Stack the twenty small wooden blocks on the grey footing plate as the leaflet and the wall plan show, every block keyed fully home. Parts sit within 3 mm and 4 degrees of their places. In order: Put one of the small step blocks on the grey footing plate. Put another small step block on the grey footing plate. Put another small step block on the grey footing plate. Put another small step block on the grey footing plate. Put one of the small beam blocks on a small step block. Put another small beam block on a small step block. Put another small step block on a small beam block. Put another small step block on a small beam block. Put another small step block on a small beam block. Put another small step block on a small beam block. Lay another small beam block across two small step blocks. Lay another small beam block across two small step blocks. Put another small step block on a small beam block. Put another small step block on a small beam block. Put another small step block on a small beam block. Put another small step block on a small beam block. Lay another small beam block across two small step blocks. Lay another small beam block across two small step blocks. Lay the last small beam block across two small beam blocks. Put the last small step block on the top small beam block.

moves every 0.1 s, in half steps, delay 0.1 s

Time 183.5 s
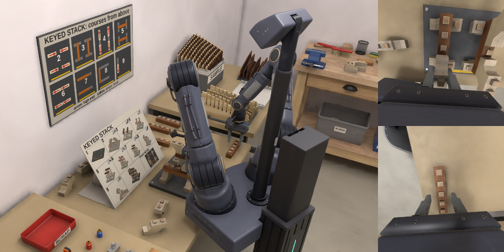C531 R577762653501600500410501544050e611636632 L519745573501600500543500590029e505620533

L501504498
L501504498
L500506496
L501508496
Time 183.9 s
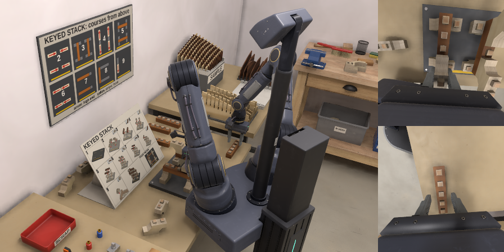C531 R577762653501600500410501544050e611636632 L519746573501600500544500590029e505621534

L501506496
L501504498
L501504498
hold
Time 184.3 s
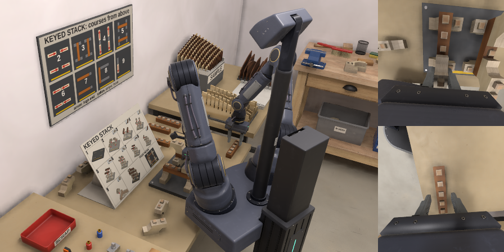C531 R577762653501600500410501544050e611636632 L519748573501600500544500590029e506621536

L501502498
L501504498
L501506498
L501498498
hold
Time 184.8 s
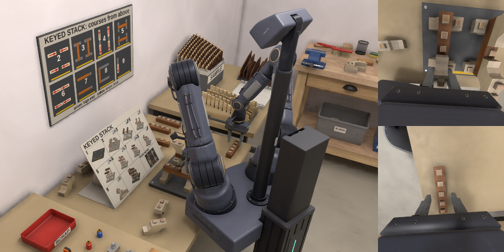C531 R577762653501600500410501544050e611636632 L519748573500600500543500590029e506621537

hold
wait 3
L500502496
hold
hold
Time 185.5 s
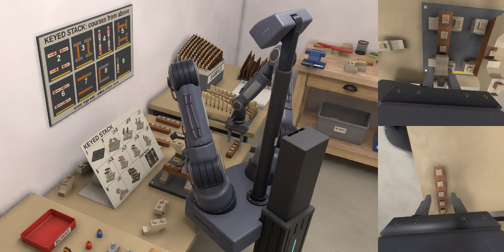C531 R577762653501600500410501544050e611636632 L520748573501600500543500590029e506621536

L501498498
hold
hold
hold
L499500497502500501521
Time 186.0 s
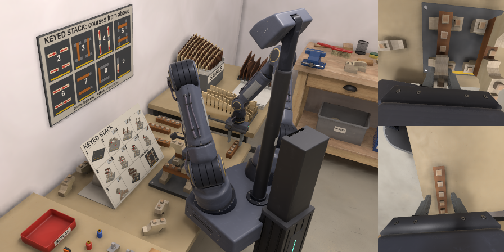C531 R577762653501600500410501544050e611636632 L520748573501600500543500590029e506621536

hold
L501500498500500500500
L501500498
hold
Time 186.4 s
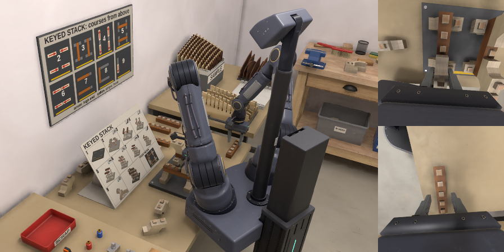C531 R577762653501600500410501544050e611636632 L519748573501600500543500590040e506621536

hold
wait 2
L501498498
L501490498
L501480498
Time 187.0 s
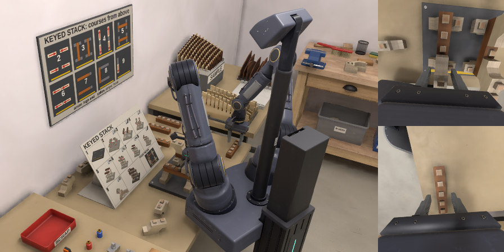C531 R577762653501600500410501544050e611636632 L520748573501600500543500590050e506621536

L501464498
L499450497
L484442485502506501500
L465444469504514501500
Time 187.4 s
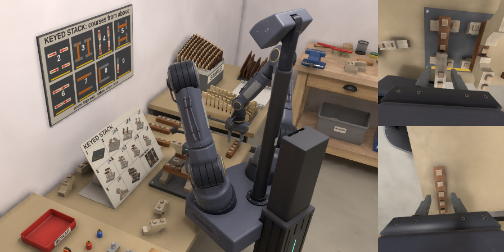C531 R577762653501600500410501544050e611636632 L519739572500600500544499590050e505619528

L446462457504520500500
L436480451506524500500
L434490448508526501500
L434490448508528501500
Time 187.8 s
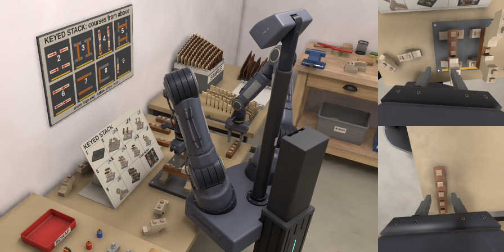C531 R577762653501600500410501544050e611636632 L507732563501600505558495582050e504617508

L433490448506528500500
L433490446506528502500
L434490448507528503500
L434490448508528501500
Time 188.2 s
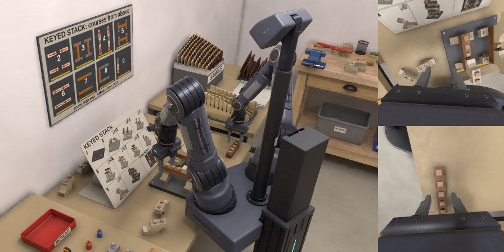C531 R577762653501600500410501544050e611636632 L492730552502599511574491567050e507618492

L433490448508528501500
L434488448507528503500
L434488448506526502500
L433488446506526500500
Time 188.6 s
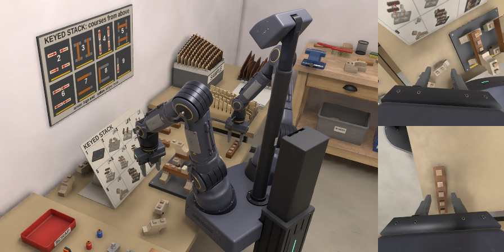C531 R577762653501600500410501544050e611636632 L477727541505599517586488550050e512619485

L433490446508528501500
L433494446507528503500
L430498453507528503500
L425502462507528503500
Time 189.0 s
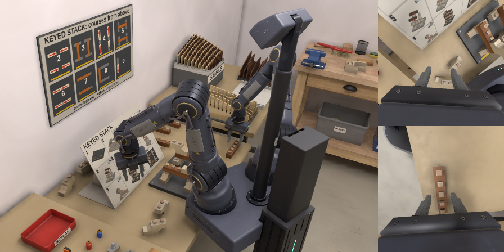C531 R577762653501600500410501544050e611636632 L462726529508597521594486531050e511618488

L420508473509526506500
L418512485509524506500
L418518496508522507500
L418524506510518508500
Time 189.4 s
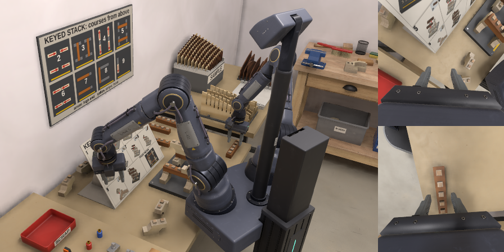C531 R577762653501600500410501544050e611636632 L444728525510596526599487511050e499620499

L423526515510516508500
L425528522510516508500
L425530526508514507500
L425530526508512507500
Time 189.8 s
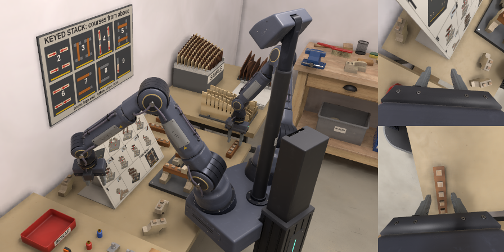C531 R577762653501600500410501544050e611636632 L427734528509595531600492498050e483627508

L425530526510514508500
L427528527509514510500
L429528532508512507500
L433528538506508507500
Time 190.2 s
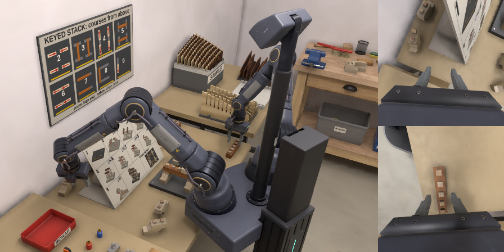C531 R577762653501600500410501544050e611636632 L410741535507593536599497487050e470638512

L439530545505504504500
L443532551503502503500e460562536
L448532555501502503500
L455530555
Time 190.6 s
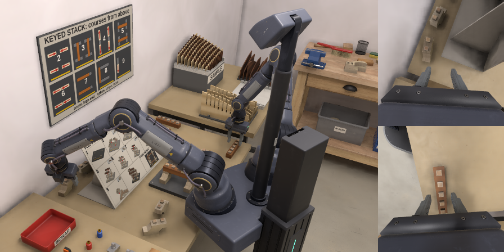C531 R577762653501600500410501544050e611636631 L398748543507592539599500484050e460652518

L462526543
L469522535
L479514526
L487508516
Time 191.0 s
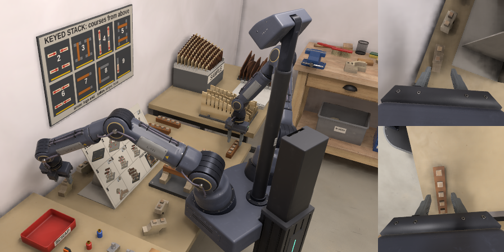C531 R577762653501600500410501544050e611636631 L388754554507592539599500483050e454664524

L495502507
L499500502
hold
hold
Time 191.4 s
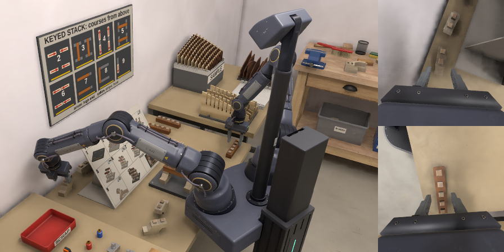C531 R577762653501600500410501544050e611636631 L386755556506592539599500483050e453667525

hold
hold
L503496499
L504496500
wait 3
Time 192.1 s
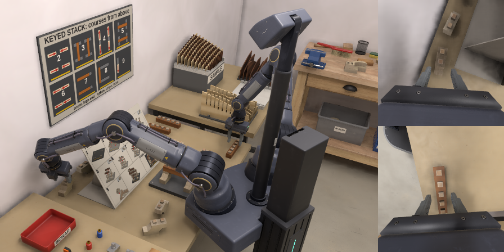C531 R577762653501600500410501544050e611636631 L387755556506592539599500483050e453667525

hold
L502502501
L502506501
L502508501
L502508501
L501508503500502500500
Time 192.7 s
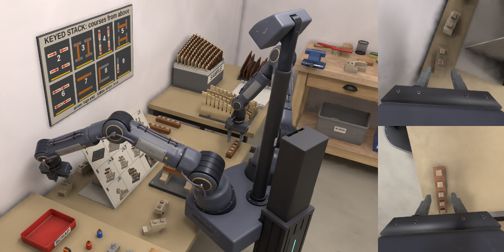C531 R577762653501600500410501544050e611636631 L387756556506592539599500483050e453668525

L501508503
L502508501
L502508501
L502510501
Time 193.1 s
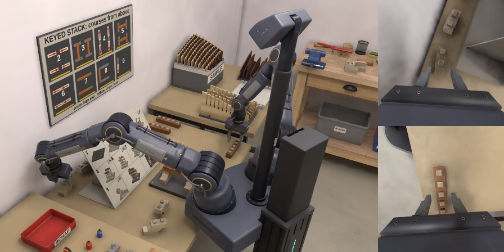C531 R577762653501600500410501544050e611636631 L387759557507592539598500482050e452669525

L502510501
L501508503
L501508503
L504508501
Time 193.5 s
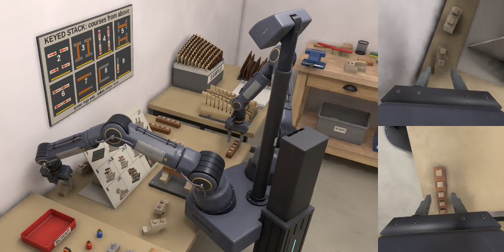C531 R577762653501600500410501544050e611636631 L387761557507592539598500482050e452671526

L504508501
L501510503
L499510502
L502510501
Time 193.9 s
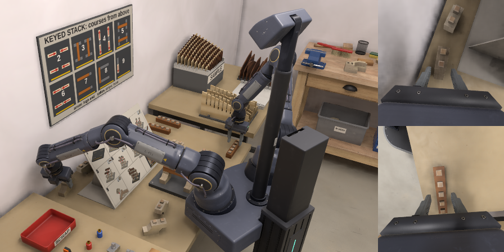C531 R577762653501600500410501544050e611636631 L387763558507592539598500482050e451673526

L502508501
L502508501
L502510501
L504510501
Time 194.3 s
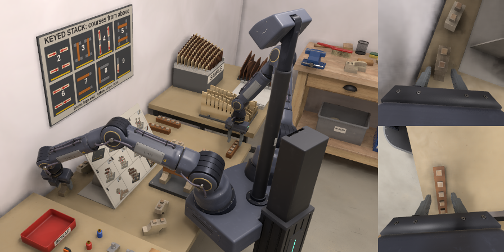C531 R577762653501600500410501544050e611636631 L386766558507592539598500482050e451674526

L503510503
L503508503
L502508501
L502506501
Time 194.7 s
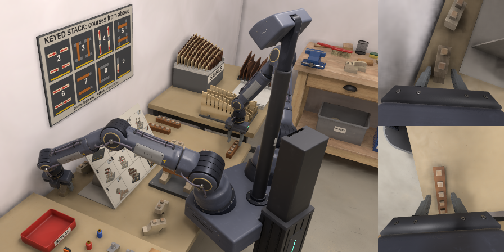C531 R577762653501600500410501544050e611636631 L387769559507592539598500482050e450676526

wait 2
L503498499500500500460
L503498499500500500460
L503498499500500500460
hold
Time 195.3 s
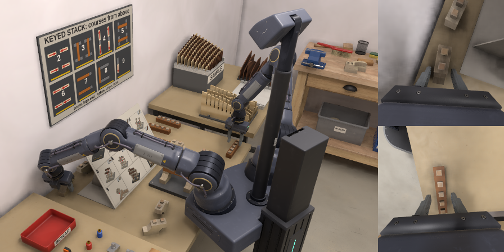C531 R577762653501600500410501544050e611636631 L387770559507592539598500482050e450677527

hold
L503498499500500500465
hold
hold
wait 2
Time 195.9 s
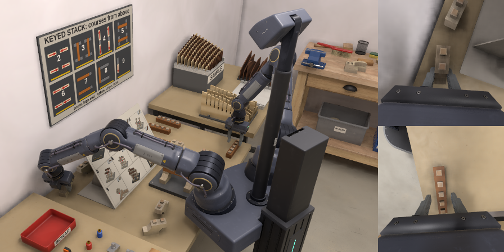C531 R577762653501600500410501544050e611636631 L387770559507592539598500482029e450677527

hold
L500488496
L499474491
L498454484
L501442477
L510436459
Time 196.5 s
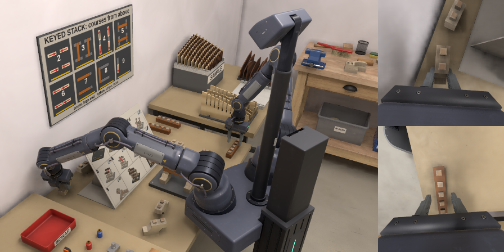C531 R577762653501600500410501544050e611636631 L386766558507592538598500482029e451674525

L522438440
L530442430e524438473
L533446427
L540450432498496499500
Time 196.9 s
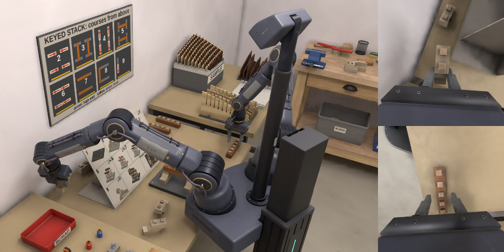C531 R577762653501600500410501544050e611636631 L390752545506592539598500483029e455660519

L550454434498492499500
L563460443500488500500
L573468451500482500500
L580476465501478498500
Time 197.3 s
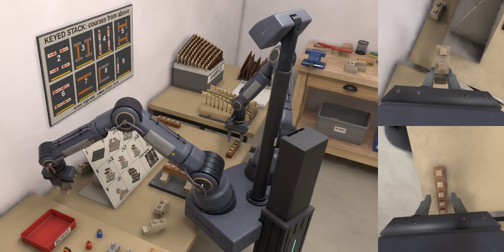C531 R577762653501600500410501544050e611636631 L398743533505592538599500487029e464645512

L584480473499476497500
L584484473498476499500
L586484474500476500500
L588484473500474500500
